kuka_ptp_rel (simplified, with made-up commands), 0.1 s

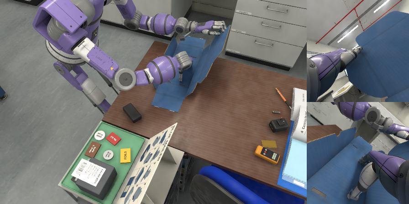R joints 76 4 -67 69 72 -62 -49, 460 144 755, 0 3 -100, -13 99 2, 96, tips 16 -10 122, 21 105 124, 4 107 125, -13 107 121. L joints 23 20 9 101 17 -4 5, 582 340 881, 84 6 -54, -54 -5 -84, 0, tips 64 -96 80, 23 -81 105, 5 -84 111, -14 -78 106. Torso joints 411. Base. Camera 768 -765 1771, -29 52 -80, 90 44 -4

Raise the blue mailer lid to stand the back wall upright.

R: PTP_REL {A1 -0.01, A2 0.03, A3 -0.01, A4 0.07, A5 -0.03, A6 0.00, A7 0.05}
L: PTP_REL {A1 2.37, A2 0.41, A3 -0.87, A4 -1.27, A5 -0.14, A6 -4.38, A7 0.00}
